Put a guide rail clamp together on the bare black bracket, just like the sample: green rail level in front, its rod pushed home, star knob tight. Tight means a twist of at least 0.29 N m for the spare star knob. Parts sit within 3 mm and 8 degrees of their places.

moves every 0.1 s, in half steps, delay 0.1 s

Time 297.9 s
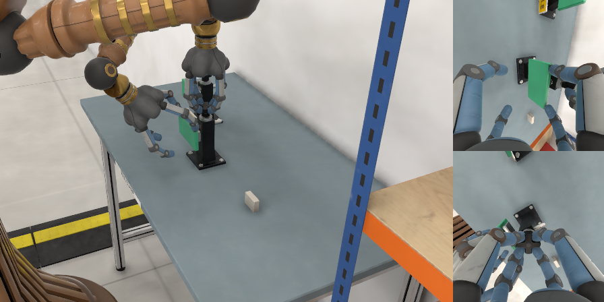C531 R489664582500600500567500426024t500478679i522500679m500523678r478500678e502559485 L467679570561574530515452587121t500570679i570500679m500430679r430500679e441579639

hold
R497492501 Lr501499499
R497490501 Lt500499500
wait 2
R497498501
hold
Rt500512494m500491496
hold
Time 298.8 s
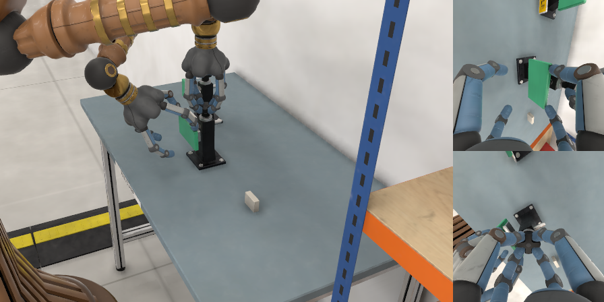C531 R489664582500600500567500426024t500479679i522500679m500523678r478500678e502559485 L467679570560574530515453587121t500570679i570500679m500430679r430500678e441579639

Lr501499501
Rt500507497i492498496m500495498r507498497
Rt500501500i499500500m500499500r501500500
Rt500499500i501500500m500501500r499500500 Lt500499499
Rt500499500i501500500m500502500r499500500 Lr502499500
Rt500498499i502500499m500502499r498500499
Rt500497499i502500499m500503499r497500499 Lt500498500
Rt500491499i508500499m500509500r491500499
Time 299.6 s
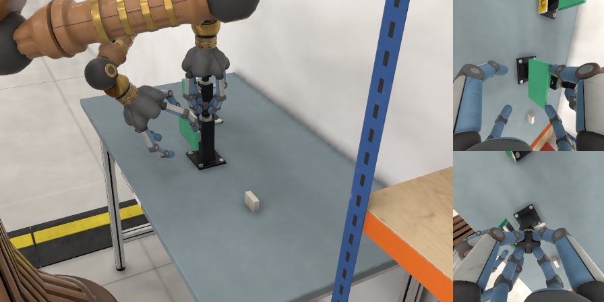C531 R489664582500600500567500426030t500475679i525500678m500525678r475500678e502559485 L467679570560574530515453587121t500571678i570500679m500430679r430500679e441579639

Rt500486499i513500500m500514501r487500500
Rt500487500i513500501m500513501r488500501
Rm500507501r492500501
Rt500498501 Lt500498501
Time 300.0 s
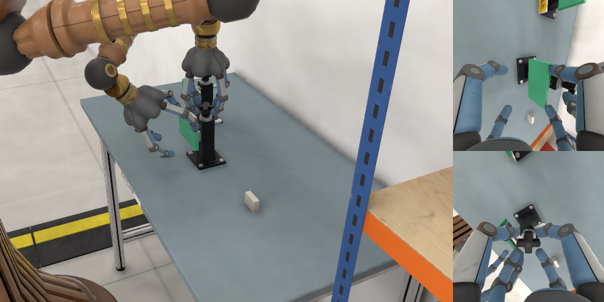C531 R489664582500600500567500426059t500460678i538500679m500539678r462500679e502559485 L467679570560574530515453587121t500570678i570500679m500430679r430500679e441579639

hold
R497498501500494500500
R497494501500484500500
R497494501500462500500
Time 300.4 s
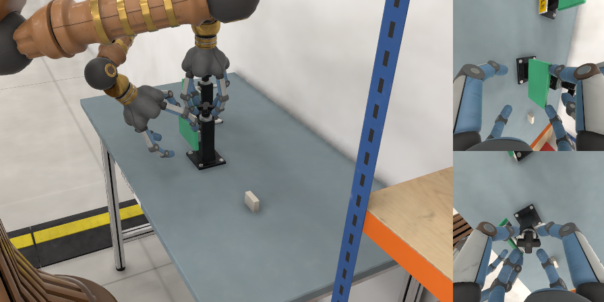C531 R489663582500600500574500433059t500461679i539500679m500539679r460500679e502559484 L467679570560574530515453587121t500570679i570500679m500430679r429500679e441579639

R497496501500432500500e503510499
R497498501500412500500 Lr502498499
R497498501501406498500e504518498
R497500501500406500500 Lt500498499
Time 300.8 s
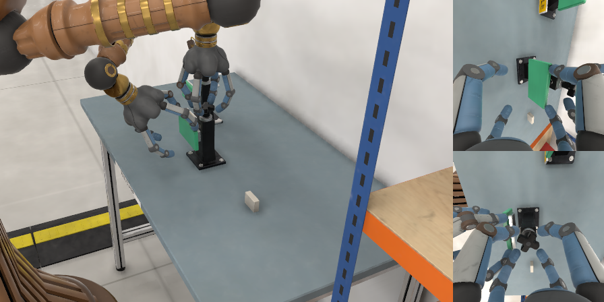C531 R489663582500600501599500484059t500461679i539500679m500539679r460500679e503562483 L467679570560574530515453587121t500570679i570500679m500430679r429500678e441579639

R497498501500406500500e503516499
R498498499500406500500
R497498501498406499500e503514502
R497500501500406500500 Lr503499501
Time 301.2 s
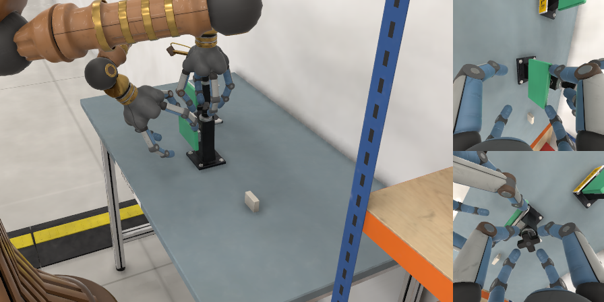C531 R489663582500600500584500554059t500461679i539500679m500539679r460500679e503565482 L467679570560574530515453587121t500570678i570500679m500430679r429500678e441579639

R496500502501406498500e503514499
R497498501501406498500
R497498501498406499500e502512504
R497500501498406499500 Lt500499501
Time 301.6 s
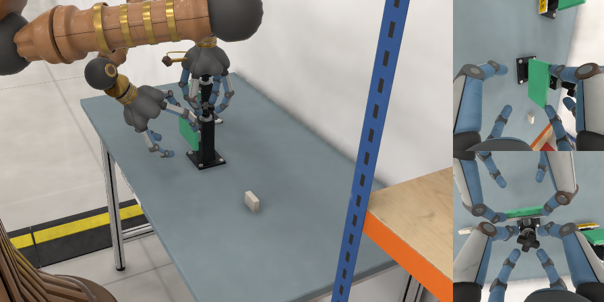C531 R489663582500600500527500596059t500461679i539500679m500539679r460500679e504568482 L467679570560574530515453587121t500570678i570500679m500430679r430500679e441579639

R496500502500406500500e501510505
R497498501500406500500
R497496501500406500500e502512501
R497498501500406500500 Lt500498500
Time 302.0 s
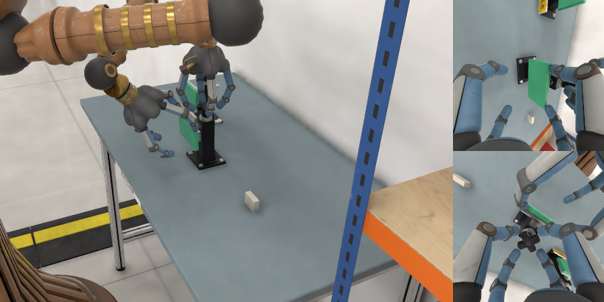C531 R489663582499600500456499590059t500461679i539500679m500539679r460500679e504570481 L467679570561574530515453587121t500570679i570500679m500430679r430500679e441579639

R497500501501406498500e501508503
R497500501501406498500
R497498501498406499500e501508505 L496502502
R497498501498406499500
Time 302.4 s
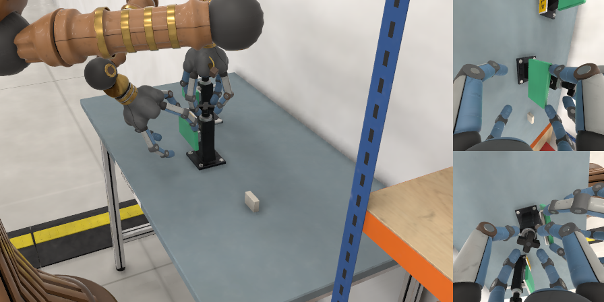C531 R489663582500600500407500538059t500461679i539500679m500539679r460500679e504571481 L467679570561574530515452587121t500570679i570500679m500430679r430500679e441579639

R496498502500406500500e501510505 Lt500498499
R497500501500406500500 Lr502499499
R497498501500404500500e502510501 Lr502500499
R496498500500404500500
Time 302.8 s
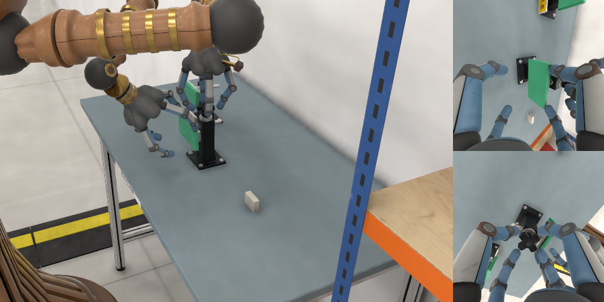C531 R489663582499600499406499466059t500461679i539500679m500539679r460500679e504573481 L467679570560574530515453587120t500570678i570500679m500430679r430500679e441579639

R496498502501418498500e501506503 Lt500499500
R497500501501456498500
R497498501500488500500
hold
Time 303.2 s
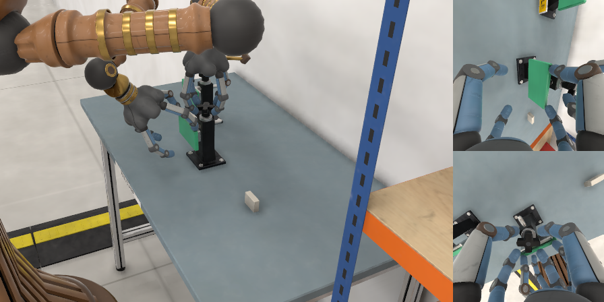C531 R489663582500600500426500433059t500461679i539500679m500539679r460500679e504574481 L467679570560574530515453587121t500570678i570500679m500430679r430500678e441579640

Lr503499500
Lr503499501
Lt500499501
R497502501
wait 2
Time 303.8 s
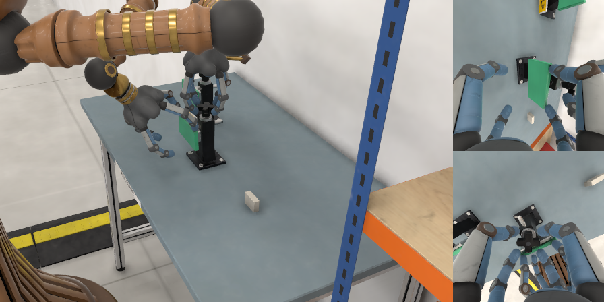C531 R489664582500600500426499433059t500461679i539500679m500539679r460500679e504574481 L467679570560574530515453587121t500570679i570500679m500430679r430500679e441579639

Rt500501500i499500500r501500500
Rt500507500i493500500m500494500r506500500
Rt500512500i488500500m500488500r512500500 Lr502500500
Rt500513500i487500500m500488500r512500500 Lt500499499
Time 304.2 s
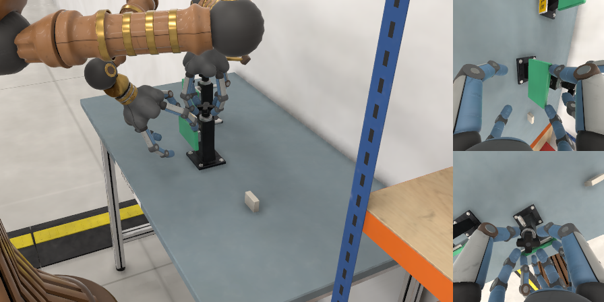C531 R489664582500600500426500433047t500467679i534500679m500535679r466500679e504574481 L467679570560574530515453587121t500570679i570500679m500430679r430500679e441579639

Rt500513500i487500500m500487500r513500500
Rt500512500i487500500m500487500r513500500
Rt500501499i493500499m500492499r508500499 Lr502499500
Rt500504497i495500497m500496497r504500497
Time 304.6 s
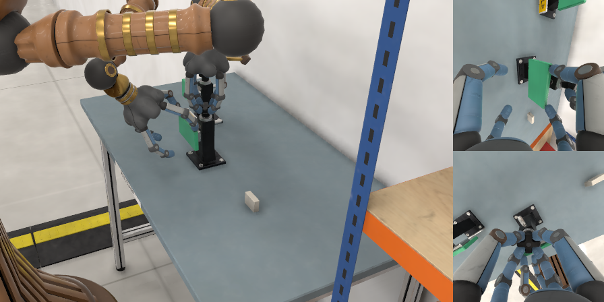C531 R489663582500600500426500433027t500477681i523500681m500524681r476500681e504574481 L467679570560574530515453587121t500570678i570500679m500430679r430500679e441579639

Rt500509495i490500493m500491494r509500494
Rt500513494i485500491m500487492r514500492
Rt500512494i484500491m500485492r515499492
R497498501500506500500i484499492
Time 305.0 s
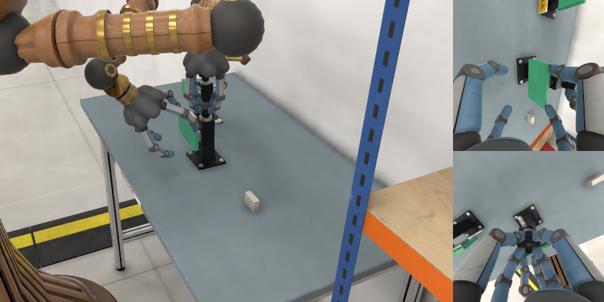C531 R489664582500600500425500434024t500479679i522500679m500523679r477501679e504574481 L467679570560574530515453587121t500570678i570500679m500430679r430500679e441579639

R497498501500518500500
R497498501500544500500e500498504 Lt500499501r501499499
R497498501500574500500
R496498502498590499500e500498507
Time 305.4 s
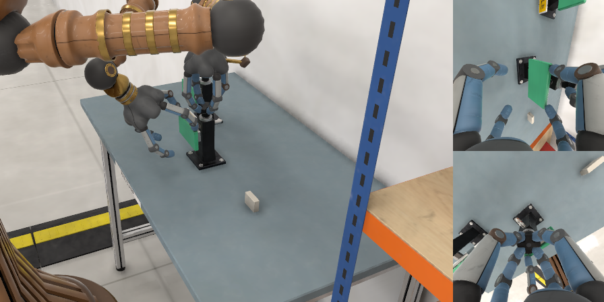C531 R489664582500600500408500461024t500479679i522500679m500523679r478501679e504574481 L467679570560574530515453587121t500570679i570500679m500430679r430500678e441579639

R497498501498594499500e500492504
R497498501500594500500
R496496500500594500500e500496500
R497496501500594500500 Lr502498501
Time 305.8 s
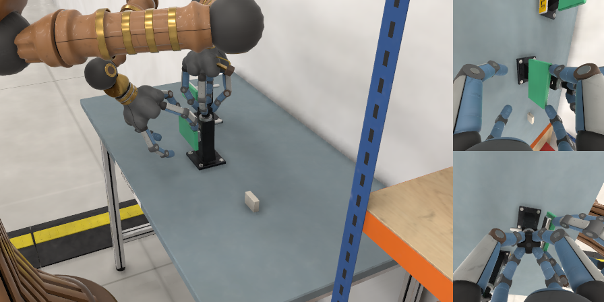C531 R489664582500600500405500532024t500479679i522500679m500523679r478501679e504572481 L467679570560574530515453587121t500570679i570500679m500430679r430500678e441579640

R496498502500594500500e500496504
R496496502500596500500
R497496501500596500500e499492506 Lt500498499
R497496501500594500500
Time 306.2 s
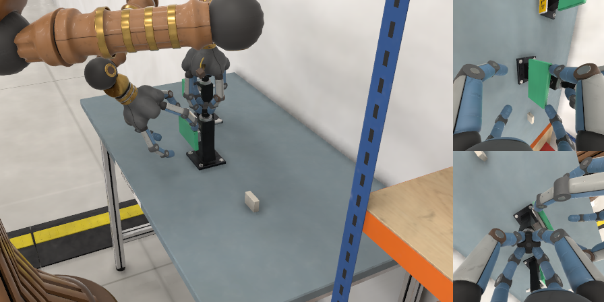C531 R489664582500600500459500591024t500479679i522500679m500523679r478501679e504570482 L467679570560574530515453587121t500570679i570500679m500430679r430500679e441579639

R497496501500594500500e499494506
R497496501500594500500 Lt500499500
R497496501500594500500r514497493e499492506
R497496501500594500500
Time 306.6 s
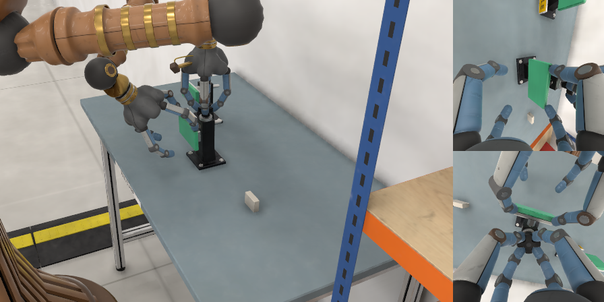C531 R489664582500600500521500598024t500479679i522500679m500523679r478500679e504568482 L467679570560574530515453587121t500570679i570500679m500430679r430500679e441579640

R497496501500594500500e499492506 Lr501498500
R497496501500594500500
R497496501500594500500e498488508
R497496501500596500500
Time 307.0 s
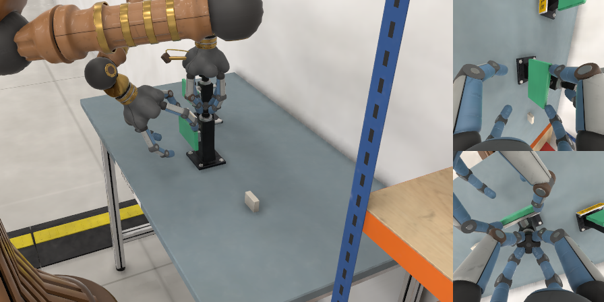C531 R489664582500600500581500559024t500479679i522500679m500523679r478500679e503566483 L467679570560574530515453587121t500570679i570500679m500430679r430500679e441579639

R497496501500596500500e499492506
R497496501500594500500
R497496501500594500500e498490508
R497496501500594500500
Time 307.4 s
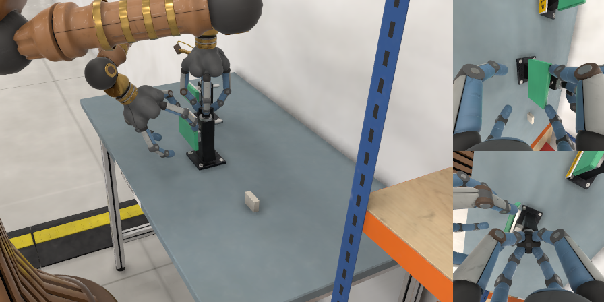C531 R489664582500600500598500481024t500479679i522500679m500523678r478500679e503563483 L467679570560574530515453587121t500570679i570500679m500430679r430500679e441579639

R497496501500594500500e497488505
R497496501500594500500
R497496501500580500500
R497496501500542500500 Lt500499501
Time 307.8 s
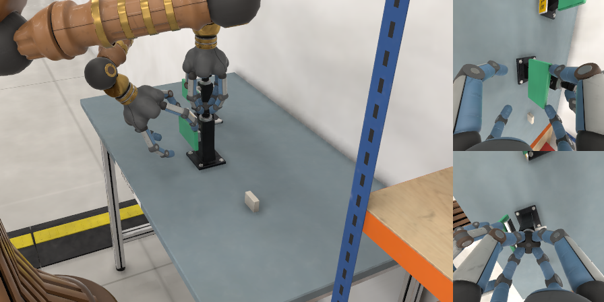C531 R489664582500600500571501429024t500479679i522500679m500523678r478500679e502561484 L467679570560574530515453587121t500570679i570500679m500430679r430500679e441579640

hold
Ri484498492
R497496501498500499500
Re499494509 Lt500499500r501499500
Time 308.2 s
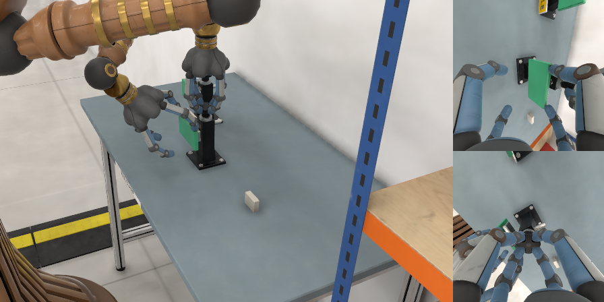C531 R489664582500600500567500426024t500479679i522500679m500522678r478500679e502561484 L467679570560574530515453587121t500570680i570500679m500430679r430500679e441579639

hold
Lt500499499
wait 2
R497494501
hold
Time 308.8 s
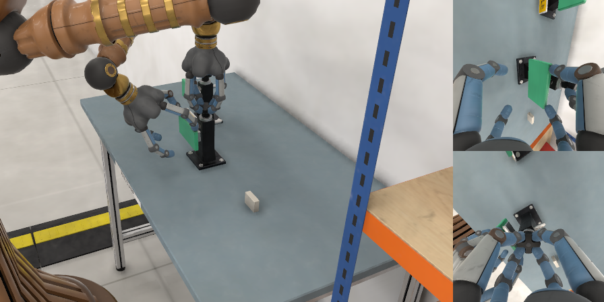C531 R489664582500600500567500426025t500478679i522500679m500523679r477500679e502560485 L467679570560574530515453587121t500570679i570500679m500430679r430500679e441579639

hold
Rt500507497i490499495m500492496r508498496 Lt500498500
Rt500501499i498500499m500499499r501500499
R498494499t500499500i501500500m500501500r499500500
Rt500499500i501500500m500501500r499500500
Rt500498500i502500500m500502500r498500500 Lr501499499
Rt500498499i502500499m500502499r498500499
Rt500493499i508500499m500508500r493500500
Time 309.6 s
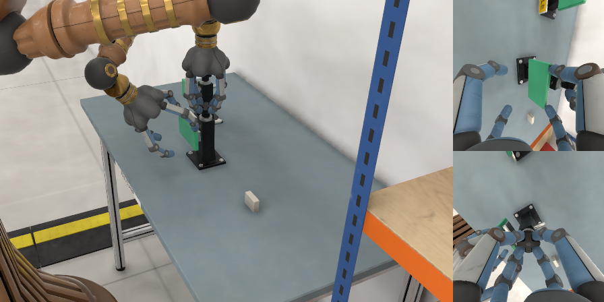C531 R489663582500600500567500426030t500475680i525500680m500525679r475500679e502560484 L467679570560574530515453587121t500570679i570500679m500430679r430500678e441579640

Rt500487499i513500499m500512500r488500500 Lr501499500
Rt500487500i514500500m500514500r487500500
Ri509500500m500509500r491500500 Lt500499501
Lr501499501
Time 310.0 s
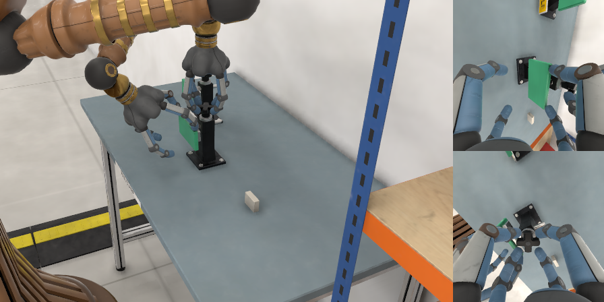C531 R489663582500600500567500426058t500461679i538500679m500538678r462500679e502560484 L467679570560574530515453587121t500570679i570500679m500430679r429500678e441579640

hold
R496498502500496500500
R496500502501486498500
R497500501501466498500 Lr502498500
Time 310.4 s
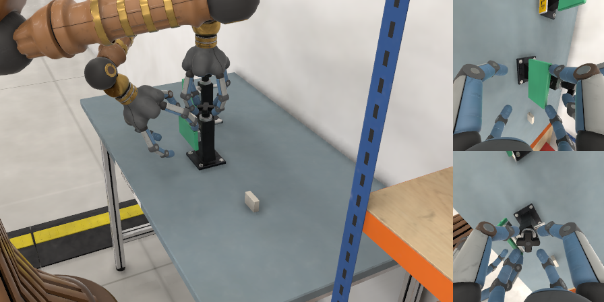C531 R489663582500600500569500428060t500460679i540500679m500540678r461500679e502560484 L467679570560574530515453587121t500570679i570500679m500430679r429500679e441579639

R496500500500436500500e504516498 Lt500499499
R497500501500412500500
R497498501500406500500e503514499
R497498501500406500500
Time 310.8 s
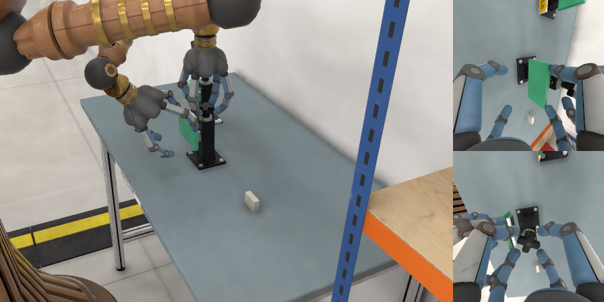C531 R489664582500600500596500473060t500460679i540500679m500540678r460500679e503563483 L467679570560574530515453587121t500570679i570500679m500430679r429500679e441579639

R497498501500406500500e503516499
R497500501500406500500 Lt500498500
R497498501500406500500e502516504
R497498501500406500500
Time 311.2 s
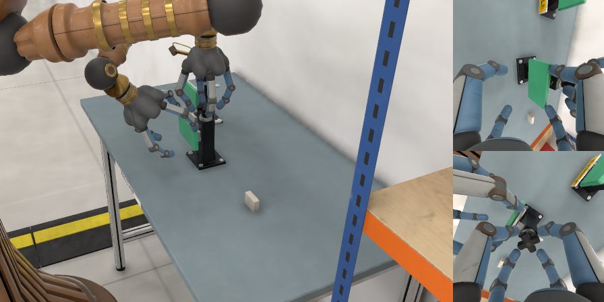C531 R489664582500600501590500544060t500460679i540500679m500540678r460500679e503566482 L467679570560574530515453587121t500570679i570500679m500430679r429500679e441579640

R497498501500406500500e502514504
R497500501498406499500
R497498501498404499500e502512504 Lr502499500
R497498501500404500500
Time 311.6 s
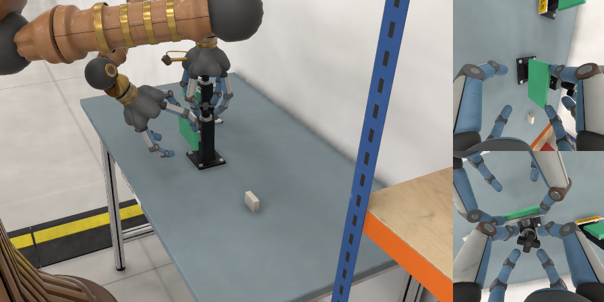C531 R489664582499600500538500593060t500460679i540500679m500540678r460500679e504568482 L467679570560574530515453587121t500570679i570500679m500430679r429500679e441579640

R497498501500406500500e502510501
R497500501501406498500
R496498502501406498500e502510501 Lr503499500
R496498502500406500500
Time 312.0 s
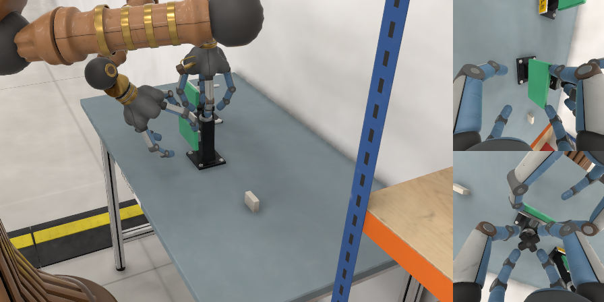C531 R489664582500600500466500594060t500460679i540500679m500540678r460500679e504570481 L467679570560574530515453587121t500570679i570500679m500430679r429500679e441579639

R497498501498406499500e501508505
R497500501498406499500 Lt500499501
R497498501500406500500e501508503
R497498501500406500500
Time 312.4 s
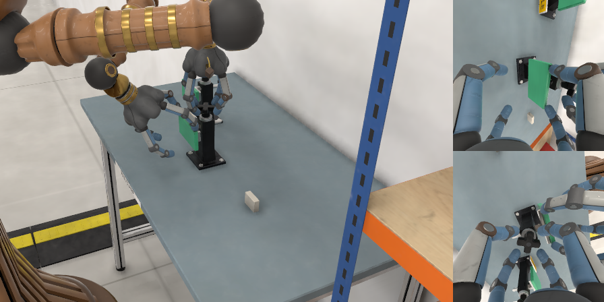C531 R489664582500600500412500547060t500460679i540500679m500540678r460500679e504572482 L467679570560574530515453587121t500570679i570500679m500430679r430500679e441579639

R497498501500406500500e502510501
R497500501500406500500e501504503
R497500501501406498500
R496500500501406498500e501512503 Lt500499499
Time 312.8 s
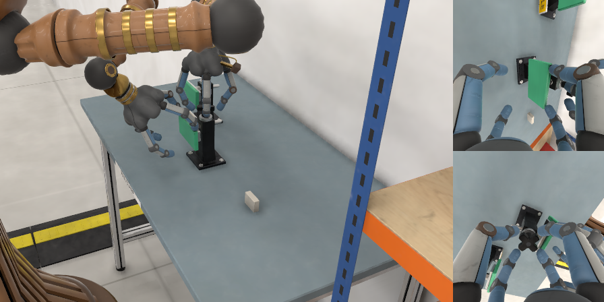C531 R489664582500600500403500476060t500460679i540500679m500540678r460500679e504573481 L467679570560574530515453587121t500570680i570500679m500430679r430500679e441579639

R497498501500414500500
R496498502500450500500
hold
R497498501 Lt500498500
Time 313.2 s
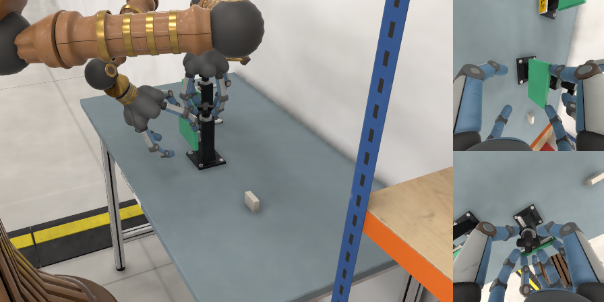C531 R489664582500600500426500433060t500460679i540500679m500540678r460500679e504575481 L467679570560574530515453587121t500570679i570500679m500430679r430500679e441579639

R497498501500500500500
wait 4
R497500501
hold
hold
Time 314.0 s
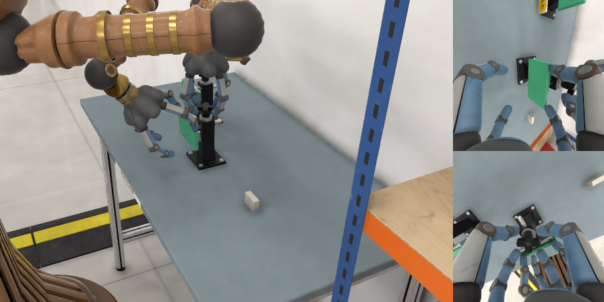C531 R489664582500600500426500433060t500460679i540500679m500540678r460500679e504575481 L467679570560574530515453587121t500570679i570500679m500430679r430500679e441579640

Rt500501500
Rt500506500i495500500m500495500r506500500
Rt500512500i489500500m500489500r512500500
Rt500512500i489500500m500489500r512500500 Lt500498501
Rt500512500i488500500m500488500r513500500
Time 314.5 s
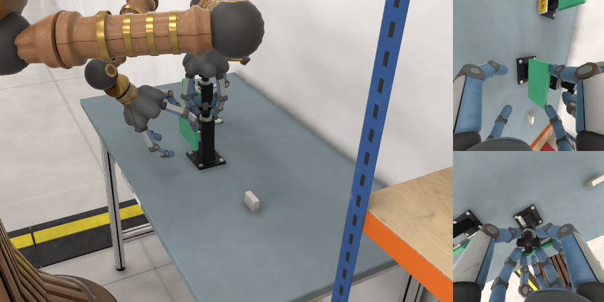C531 R489664582500600500426500433041t500471679i531500679m500531679r470500679e504575481 L467679570560574530515453587121t500570679i570500679m500430679r430500679e441579640

Rt500512500i488500500m500488500r513500500
Rt500506500i488500500m500488500r508500500
Rt500499499i498500500m500498500r501500499 Lr503500500
Rt500506496i494500496m500495496r508500495
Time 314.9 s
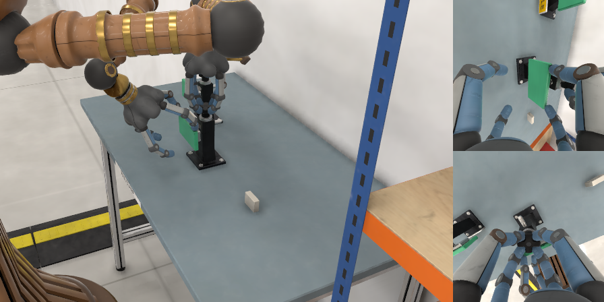C531 R489664582500600500426500433027t500476680i523500681m500523681r477500681e504575481 L467679570560574530515453587121t500570680i570500679m500430679r430500679e441579639

Rt500511494i489500493m500490493r514500492 Lt500499499
Rt500514494i485500491m500486492r517500491
R497498501500508500500e500496504 Lr503499500
R497498501500520500500t500511495r516499492e500494504
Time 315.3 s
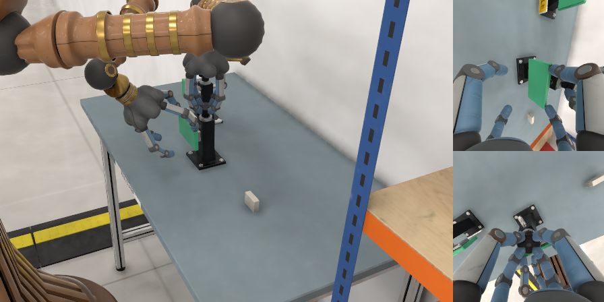C531 R489664582500600500424500434024t500479679i523500679m501523679r478501679e504574481 L467679570560574530515453587121t500570679i570500679m500430679r430500679e441579639

R497498501500544500500r516498492
R496498500500572500500m499485492
R496498500498590499500e499496509
R497498501498594499500
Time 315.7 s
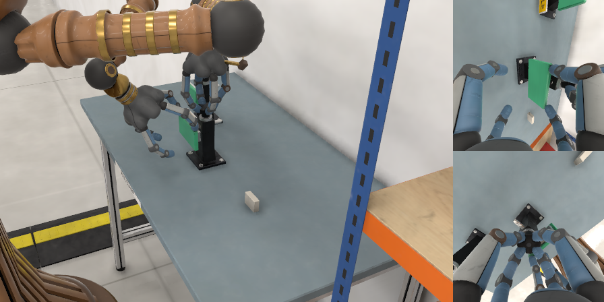C531 R489664582500600500401500487024t500479679i523500679m501523678r478501679e504573481 L467679570560574530515453587121t500571679i570500679m500430679r430500679e441579639

R497498501500594500500e500498504
R497498501500594500500e500494504 Lt500498500
R496498500500594500500 Lr502499500
R495498501500594500500m498486493e500496504
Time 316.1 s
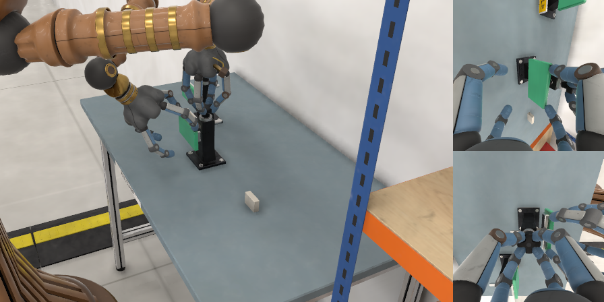C531 R489664582500600500413500549024t500479679i522500679m501523678r478501679e504572481 L467679570560574530515453587121t500570679i570500679m500430679r430500679e441579639

R497496501499596502500
R497496501499596502500e500496504
R496498502500594500500
R496498502500594500500e500496504
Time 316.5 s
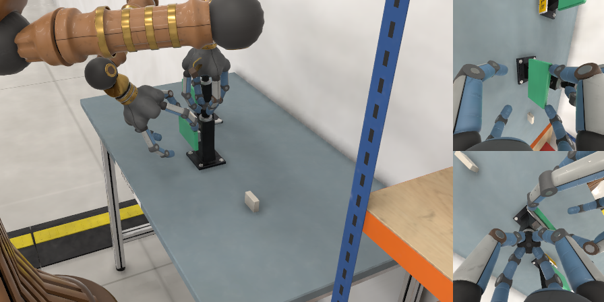C531 R489664582500600500467500595024t500479679i522500678m500523678r478501679e504571482 L467679570560574530515453587121t500570679i570500679m500430679r430500679e441579639

R497496501500594500500
R497496501500594500500e499492502
R496496502500594500500
R496496502500594500500e499492506 Lt500498501
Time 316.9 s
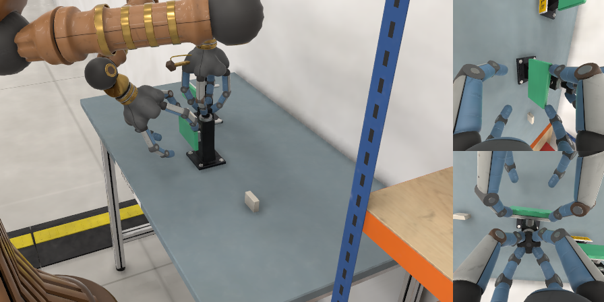C531 R489664582500600500538500592024t500479679i522500678m500523678r478501679e504569482 L467679570560574530515453587121t500570679i570500679m500430679r430500679e441579640

R497496501500594500500
R497496501500594500500e499492502
R497496501500596500500t500511494i486498493r515497492
R497496501501596498500e498488503
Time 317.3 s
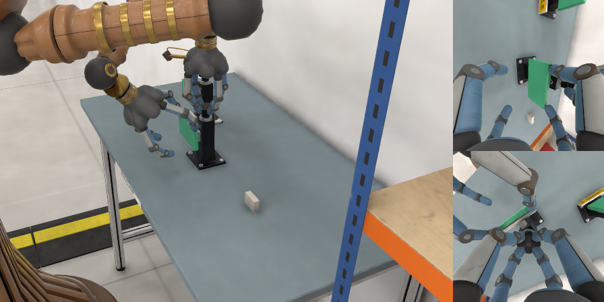C531 R489664582500600500590501543024t500479679i522500678m500523678r478500679e503566483 L467679570560574530515453587121t500570680i570500679m500430679r430500679e441579639

R497496501501594498500
R497496501500594500500e499492502 Lt500498499
R499496502502594501500e498490503
R499496502500594500500 Lr502498500
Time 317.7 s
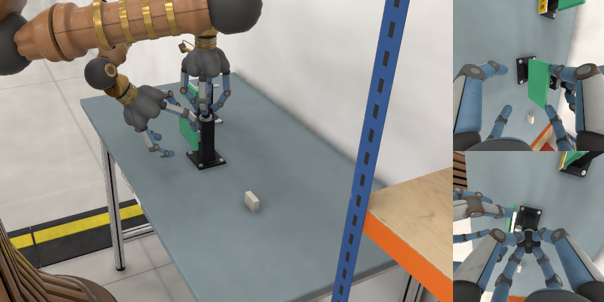C531 R489664582500600500596500473024t500478679i522499678m500522678r478500679e503563483 L467679570561574530515452587121t500570679i570500679m500430679r430500679e441579639

R497496501500596500500m497487493e498490508
R497496501500580500500
R497496501501542498500
hold
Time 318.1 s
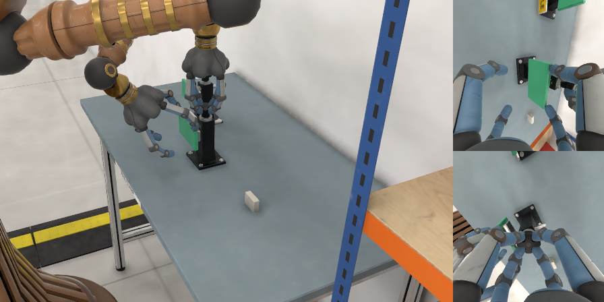C531 R489664582500600500568500426024t500478679i522499678m500522678r478500679e502561484 L467679570561574530515452587121t500570679i570500679m500430679r430500679e441579639

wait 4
R499494502
hold
hold
Rt500507496i492499496m498493496r510498495
Rt500501499i499500499m500499499r502500499
R497494501500502500500t500499500i501500500m500501500r499500500
Rt500499500i501500500m500501500r499500500 Lt500499500
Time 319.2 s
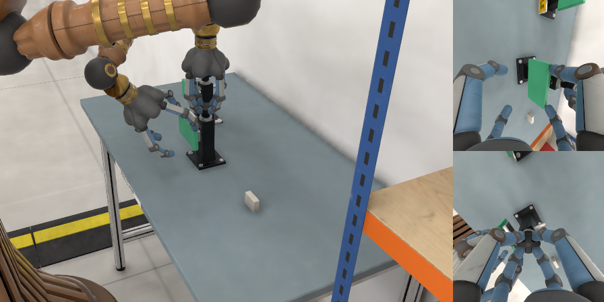C531 R489664582500600500568500426026t500477679i523499679m500523678r477500679e502561484 L467679570561574530515452587121t500570679i570500679m500430679r430500679e441579639

Rt500498500i502500500m500502500r498500500
Rt500498500i502500500m500502500r498500500
Rt500492499i508500499m500508499r493500499
Rt500487499i512500500m500513500r488500499
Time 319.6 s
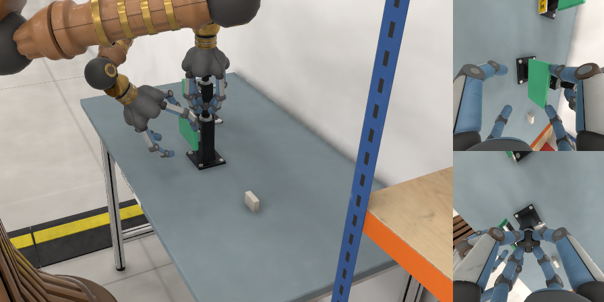C531 R489664582500600501567500426031t500474680i526499679m500526679r475500680e502561483 L467679570561574530515452587121t500570679i570500679m500430679r430500679e441579639

Rt500487499i513500500m500514500r486500499
Rt500492500m500509501r490500500 Lr502497500
Lt500498501
hold
